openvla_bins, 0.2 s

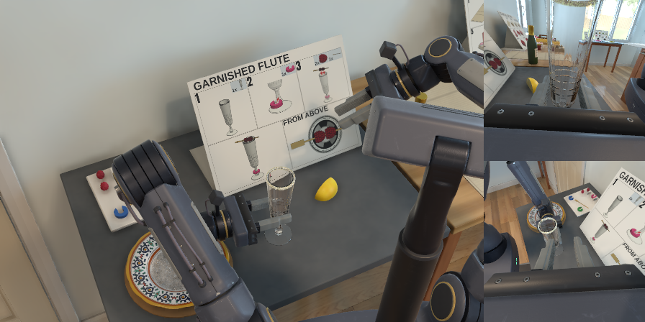R 205 -91 1219, -81 45 38, -7 -72 69, 31. L 88 108 1337, 96 -22 18, 28 70 -66, 42. Base. Camera 1150, -2 -69 -72

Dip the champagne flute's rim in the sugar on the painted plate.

128 128 128 128 128 128 71 129 133 134 128 128 128 87 128 128 128
